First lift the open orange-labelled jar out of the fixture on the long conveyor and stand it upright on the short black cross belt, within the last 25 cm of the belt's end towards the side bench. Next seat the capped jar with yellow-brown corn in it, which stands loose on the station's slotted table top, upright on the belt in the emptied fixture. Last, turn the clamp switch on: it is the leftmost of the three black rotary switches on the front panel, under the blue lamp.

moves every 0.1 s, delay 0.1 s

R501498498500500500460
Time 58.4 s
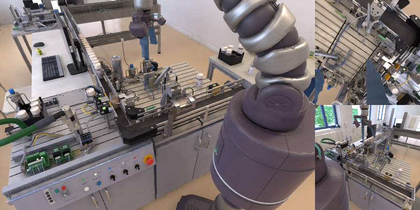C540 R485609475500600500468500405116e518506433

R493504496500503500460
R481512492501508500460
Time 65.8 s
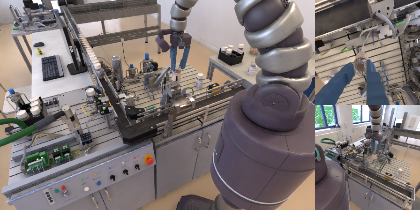C540 R526634484498600504405499470036e551516444

R556499490498503500500
R556499489499503500500
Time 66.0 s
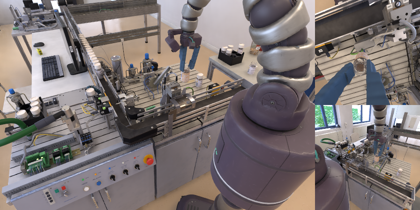C540 R538633482497600504404499472036e563516443

R554498486498503500500
R554498487498503500500
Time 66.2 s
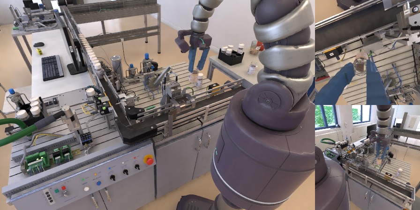C540 R550633480497600505404498473036e575515442

R554499490498503500500
R554499489498502500500
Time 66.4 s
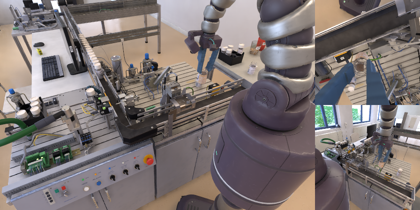C540 R561634478497600504403498475036e587514440

R554499488499502500500
R554499486499503500500
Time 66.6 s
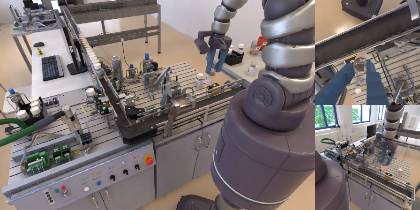C540 R572634475496600504403497476036e597514438

R550502486498503500500
R537516490
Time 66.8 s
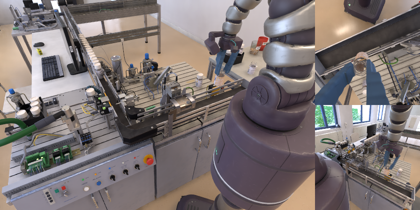C540 R584634472496600504402497479036e608515433

R524531495499501499500
R511535498
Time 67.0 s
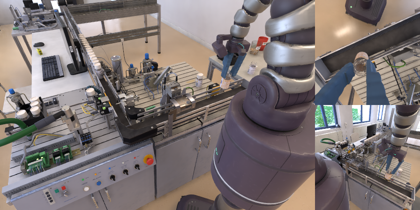C540 R591639470495600502402495479036e615517431

R503532499
R501525499
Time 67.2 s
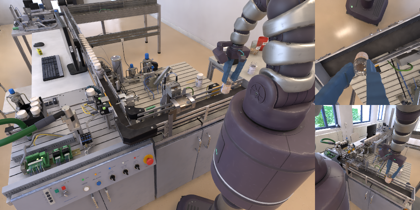C540 R593647470496600502402496480036e615522434

R500517501
R501513499
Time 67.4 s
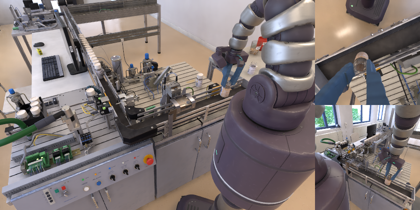C540 R593652471496600502402497480036e614526437

R500511498
R500505499
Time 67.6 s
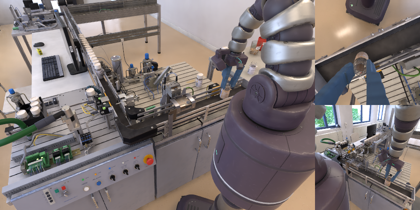C540 R593655471496600502402497480036e614529438

Re492493511
hold
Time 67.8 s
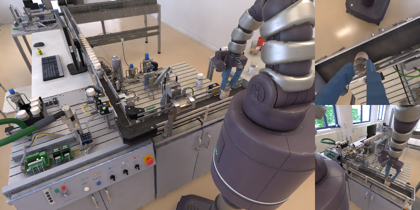C540 R593656470496600503402497480036e613529439

R501500499
R500500500500501500500
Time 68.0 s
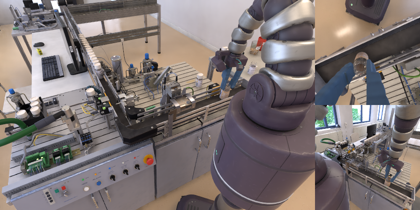C540 R593656471496600503402497480036e612527441

R500500499500501500517
hold
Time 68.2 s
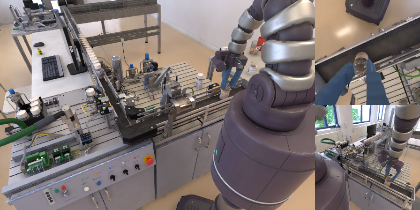C540 R593656471496600503402497480036e612527441

hold
hold
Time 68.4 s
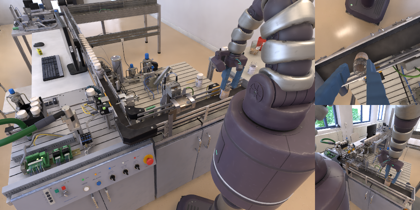C540 R593656471496600502402497480053e612527441

R501499500500500500506
R499492499
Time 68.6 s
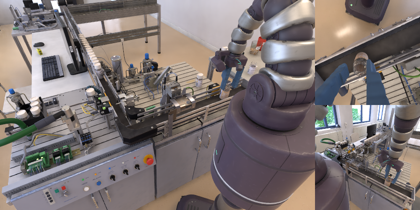C540 R593656471496600502402497480057e612527441

R498483499
R497478505501500500500
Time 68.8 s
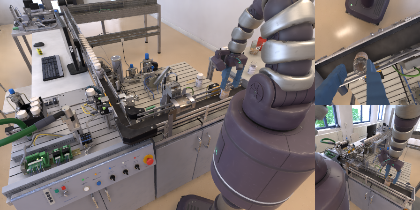C540 R593654471496600502402497480060e612527441

R496478514502500500500
R492490527503500500500
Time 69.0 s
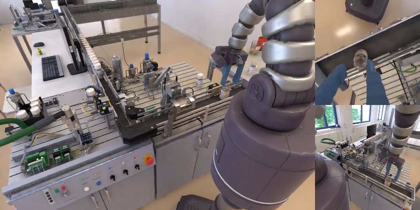C540 R592650472496600504402497480060e612523439

R488504540504500501500
R486512547505500501500
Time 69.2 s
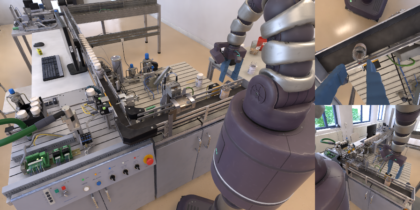C540 R590648479495600505402496480060e610523440

R487512551507500499500e466515525
R487510550508500498500
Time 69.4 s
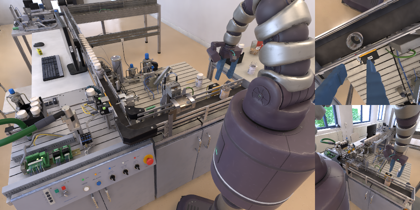C540 R588651490493599508402495480060e605528445

R487511550508500498500
R488511550508501498500
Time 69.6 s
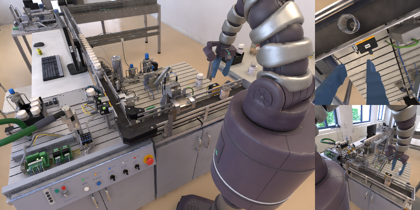C540 R585654501493599512402496480060e597531450

R488512549508501498500
R490513548508501498500
